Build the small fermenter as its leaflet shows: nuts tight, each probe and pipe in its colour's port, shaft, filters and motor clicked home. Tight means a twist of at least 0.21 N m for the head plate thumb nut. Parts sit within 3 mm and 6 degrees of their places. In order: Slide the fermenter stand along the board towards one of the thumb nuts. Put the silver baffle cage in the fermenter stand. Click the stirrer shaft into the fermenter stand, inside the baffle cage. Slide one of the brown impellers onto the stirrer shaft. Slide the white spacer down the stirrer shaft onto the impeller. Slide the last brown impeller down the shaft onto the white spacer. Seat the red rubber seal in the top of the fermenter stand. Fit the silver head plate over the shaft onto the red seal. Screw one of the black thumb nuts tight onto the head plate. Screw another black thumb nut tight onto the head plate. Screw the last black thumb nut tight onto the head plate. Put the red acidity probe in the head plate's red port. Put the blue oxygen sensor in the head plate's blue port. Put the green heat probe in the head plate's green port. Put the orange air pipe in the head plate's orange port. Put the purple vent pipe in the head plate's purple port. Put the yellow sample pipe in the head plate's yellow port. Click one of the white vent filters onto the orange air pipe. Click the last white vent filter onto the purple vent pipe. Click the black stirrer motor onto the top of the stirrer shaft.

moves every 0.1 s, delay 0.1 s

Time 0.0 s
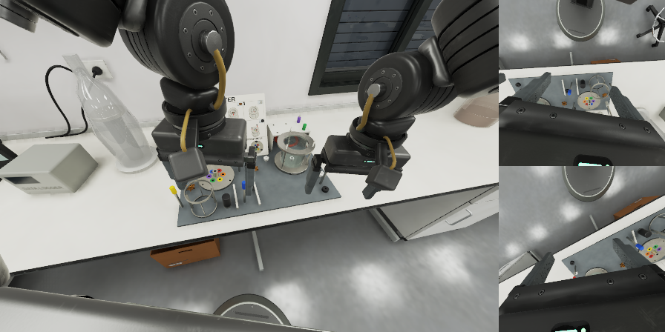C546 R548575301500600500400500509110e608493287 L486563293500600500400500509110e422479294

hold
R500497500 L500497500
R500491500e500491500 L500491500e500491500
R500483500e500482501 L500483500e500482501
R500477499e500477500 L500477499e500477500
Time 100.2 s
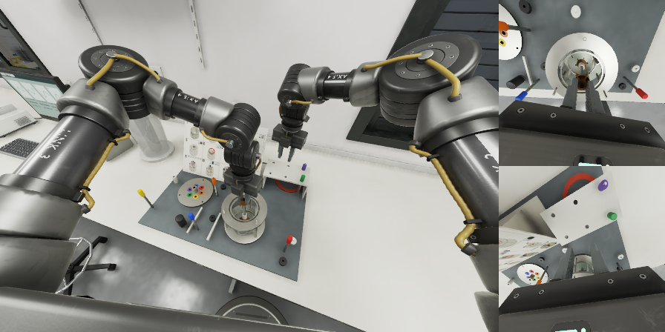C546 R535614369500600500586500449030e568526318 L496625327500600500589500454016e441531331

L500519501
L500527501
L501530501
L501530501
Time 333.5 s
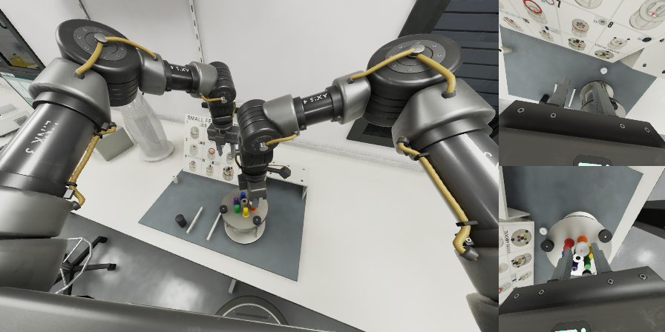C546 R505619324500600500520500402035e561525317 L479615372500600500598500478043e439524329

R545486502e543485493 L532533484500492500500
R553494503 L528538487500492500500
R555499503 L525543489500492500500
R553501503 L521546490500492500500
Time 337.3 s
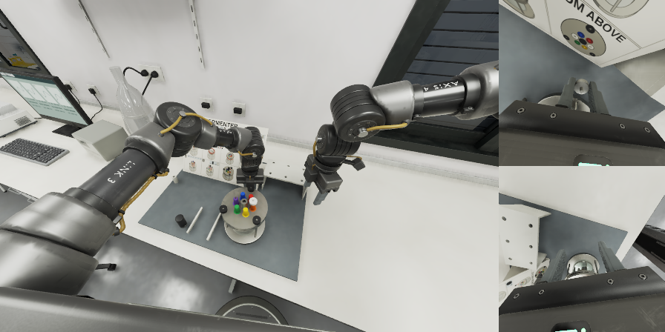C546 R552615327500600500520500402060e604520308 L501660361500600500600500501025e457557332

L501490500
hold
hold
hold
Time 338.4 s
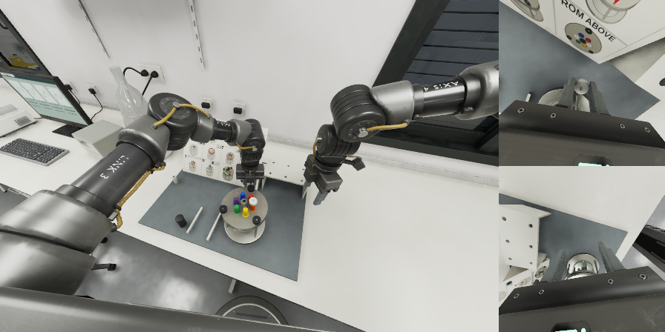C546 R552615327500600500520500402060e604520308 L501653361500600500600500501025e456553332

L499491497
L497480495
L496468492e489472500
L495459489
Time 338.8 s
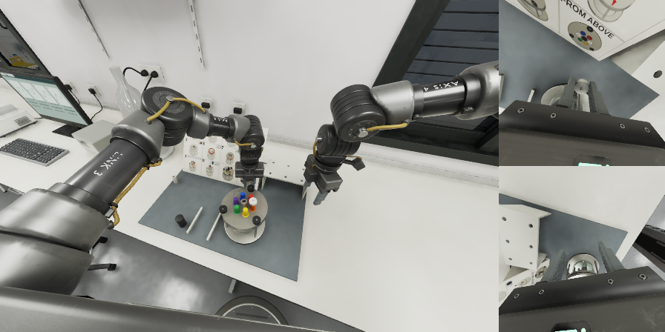C546 R551615327500600500520500402060e604520308 L500647360500600500600500501025e454550332

L494454487
L494452487499499500500
L494453485
L492457481499500500500
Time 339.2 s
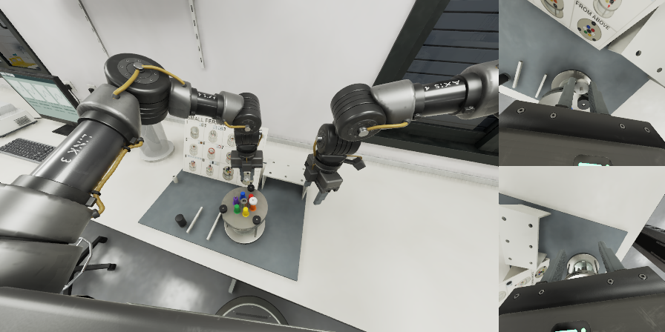C546 R552615327500600500520500402060e604520308 L498627355500600500600500502025e447535331

L489466473
L486477466
L484492461e479489497
L484504461
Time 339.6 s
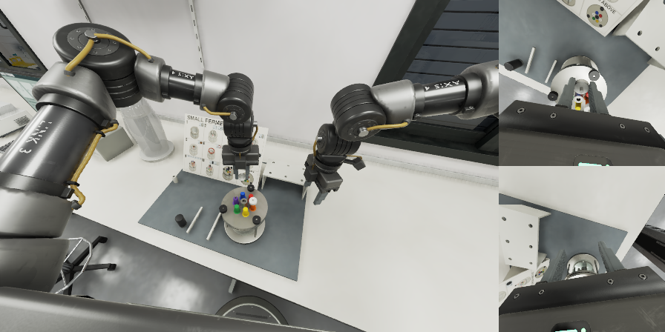C546 R552615327500600500520500402060e604520308 L493614343500600501600500502025e438524329

L487509468
L492508479
L496504489
L499501496
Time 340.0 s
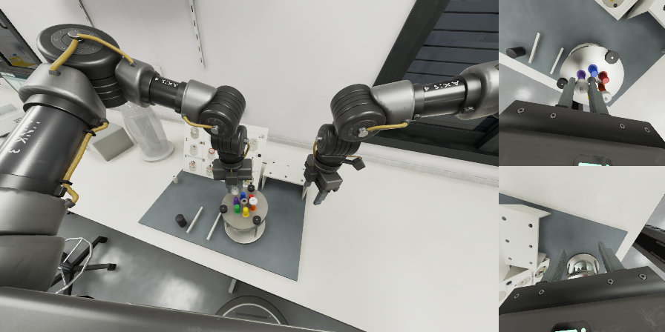C546 R552615327500600500520500402060e604520308 L489618331500600500600500502025e433524329

hold
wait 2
L500504499
L501508498
L501509499
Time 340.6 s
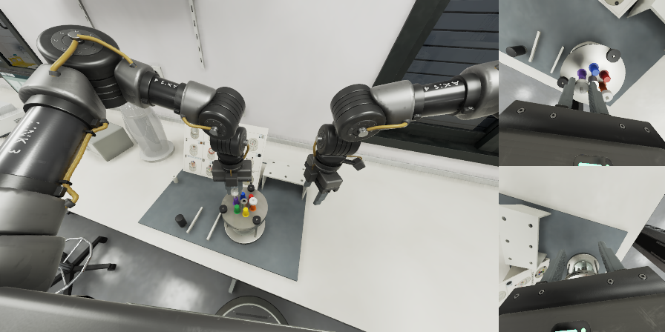C546 R552615327500600500520500402060e604520308 L488618330500600500600500502025e432525329

L500507500
L500505500
L500505499
hold
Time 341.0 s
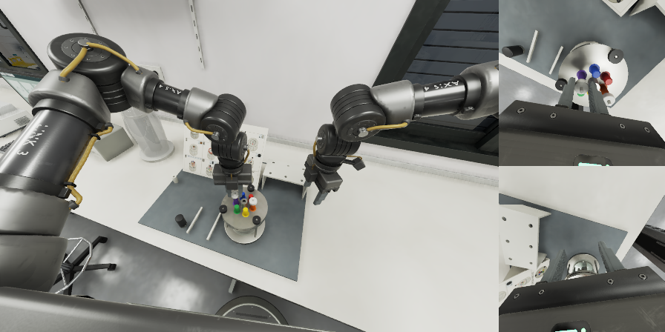C546 R552615327500600500520500402060e604520308 L489621330500600500600500502025e433527330

hold
hold
hold
hold
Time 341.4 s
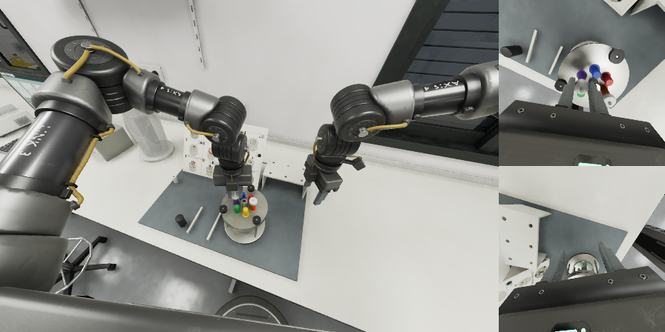C546 R552615327500600500520500402060e604520308 L489622330500600500600500502025e433528330

L500502500
L500504501
L500505501
L499505500
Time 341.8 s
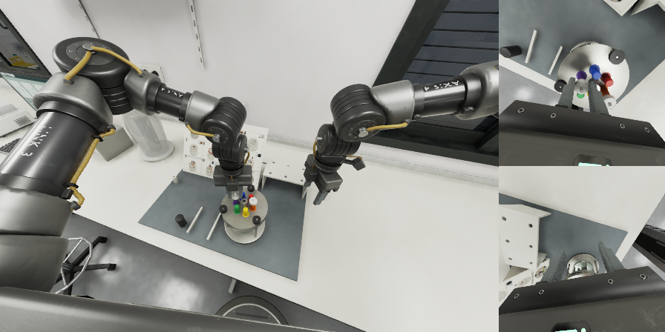C546 R552615327500600500520500402060e604520308 L489623330500600500600500502025e433529330

hold
hold
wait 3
L499501500
L499498500
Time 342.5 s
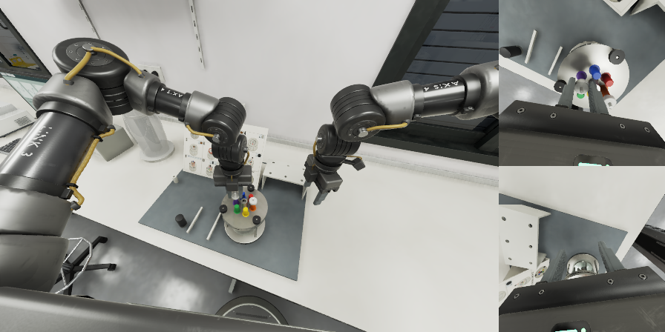C546 R552615327500600500520500402060e604520308 L489623330500600500600500502025e433529331

L499495501
L499492500
hold
hold
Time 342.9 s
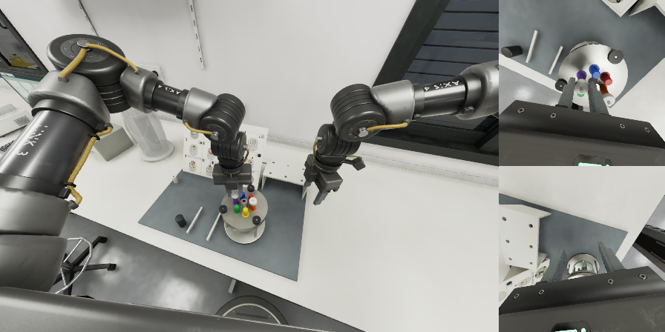C546 R552615327500600500520500402060e604520308 L489621330500600500600500502025e432528330

L499500500
hold
hold
hold
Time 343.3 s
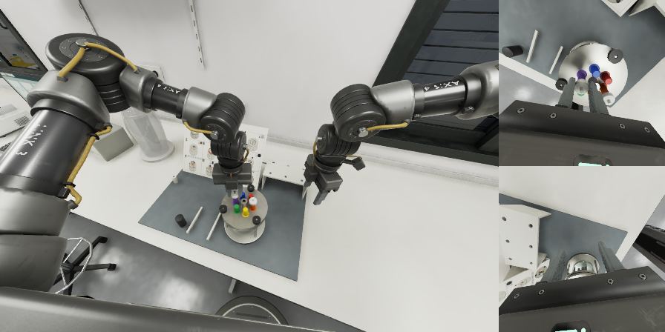C546 R552615327500600500520500402060e604520308 L488621330500600500600500502025e432527330

L499503500
L499505500
L500506500
L500506500
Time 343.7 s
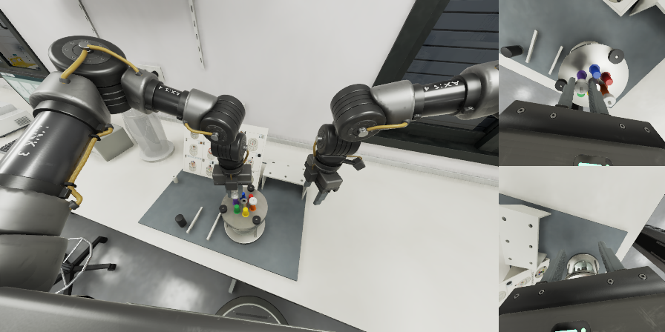C546 R552615327500600500520500402060e604520308 L488622330500600500600500502025e432528330

hold
L499502500500500500515
L499502500500500500510
hold
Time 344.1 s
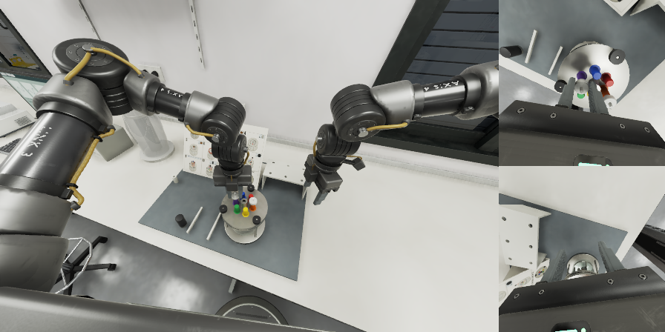C546 R552615327500600500520500402060e604520308 L488623330500600500600500502032e433529331

hold
L501497500
L500488499
L498477499
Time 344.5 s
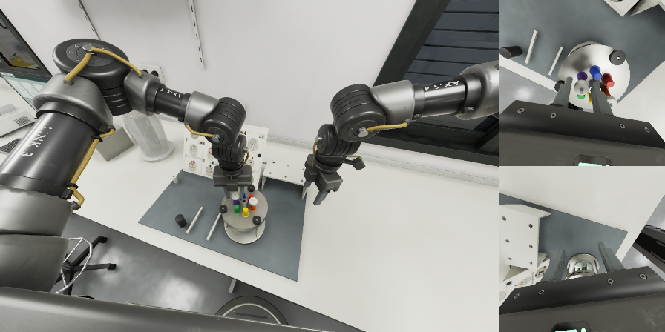C546 R552615327500600500520500402060e604520308 L489623330500600500600500502035e433529330

L489468499e486474491
L477466498500500500515e474472488
L461478496
L449496495
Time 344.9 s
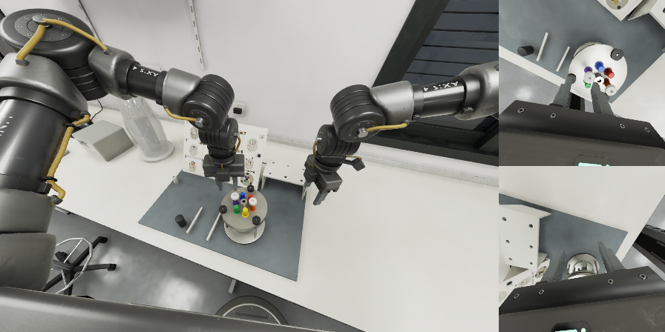C546 R551615327500600500520500402060e604520308 L484612329500600500600500502036e426520327

L446513496
L450525496
R500500501 L454535496
L458539496e464528494
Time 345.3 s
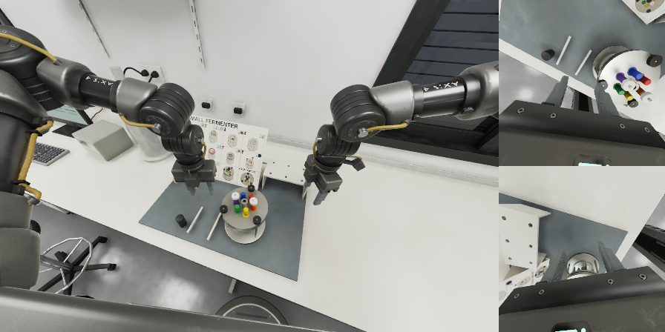C546 R552615327500600500520500402060e605520308 L460617327501600500600499502050e406523323

L460541496e468530493
L461541497e469531491
L462542498e469531489
L464540498
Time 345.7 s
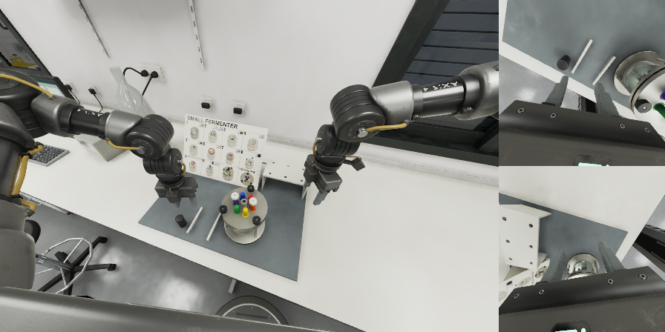C546 R551615327500600500520500402060e604520308 L443635325500600499600500502050e391536319

L472531498
L481521498
L490510499
hold
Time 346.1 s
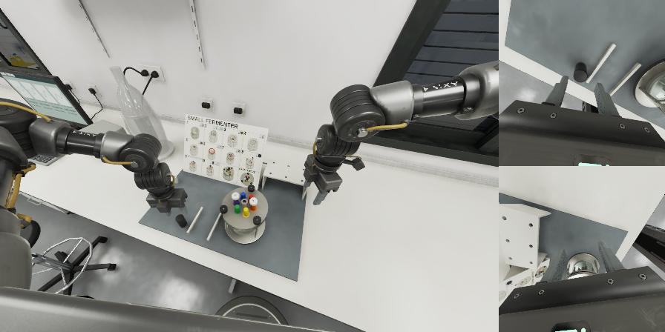C546 R552615327500600500520500402060e605520308 L433646325500600499600500502050e382547315

hold
L501500500
hold
hold
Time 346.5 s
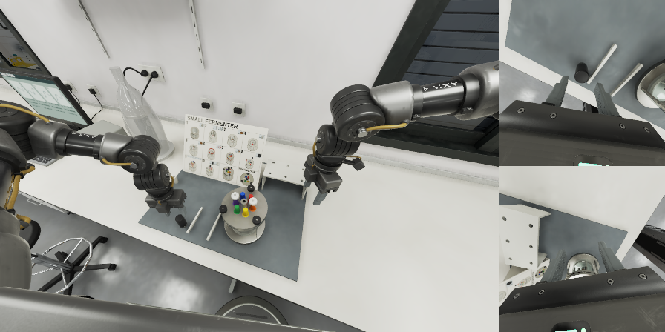C546 R551615327500600500520500402060e604520308 L432647325500600500600500502050e380547314

L500510500
L500519499
L500520500
L500517501
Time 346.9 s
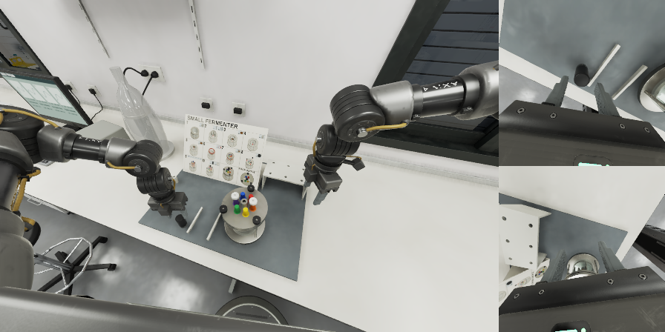C546 R551615327500600500520500402060e604520308 L432651325500600500600500502050e381550315

L500516500
L500514499
L500508499
hold
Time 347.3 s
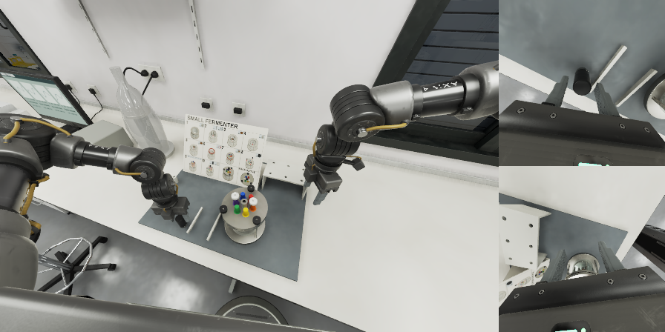C546 R551615327500600500520500402060e604520308 L432659324500600500600500502050e382555315

L500500500
L500500500500500500460
L500500500500500500460
L500500500500500500460
L500500500500500500468
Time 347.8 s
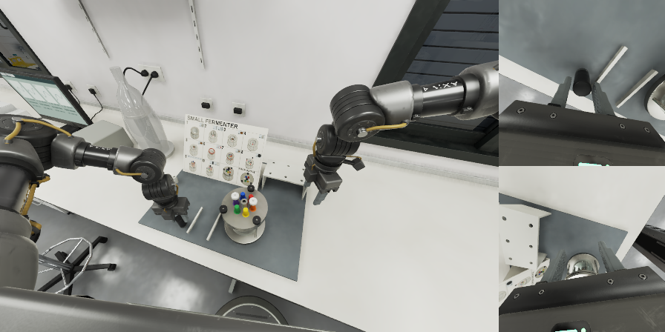C546 R551615327500600500520500402060e604520308 L432659325500600500600500502039e382556315

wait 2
L500498500
L500489500
L499478500
L499470500e498478497
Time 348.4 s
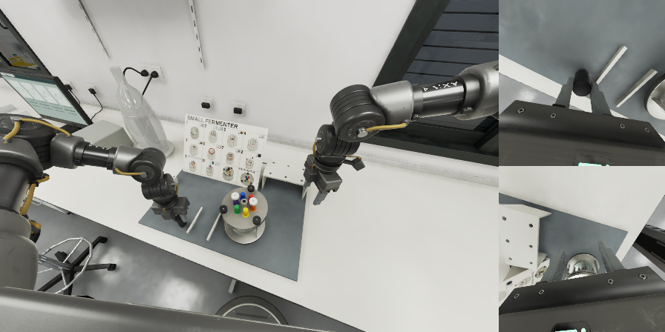C546 R552615327500600500520500402060e604520308 L432657325500600500600500502031e382555315

L500470499e498477497
L500481499
hold
L500500500
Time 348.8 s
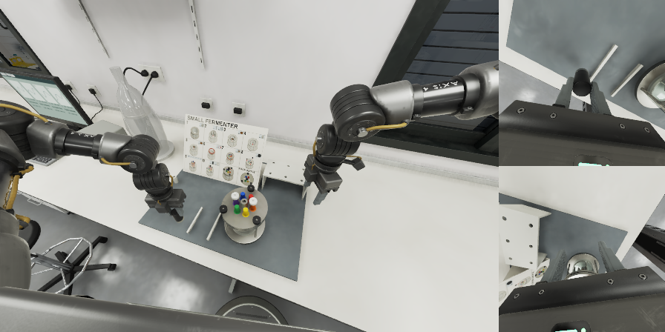C546 R551615327500600500520500402060e604520308 L432647325500600500600500502031e380547314

hold
hold
hold
L507491500500498500500
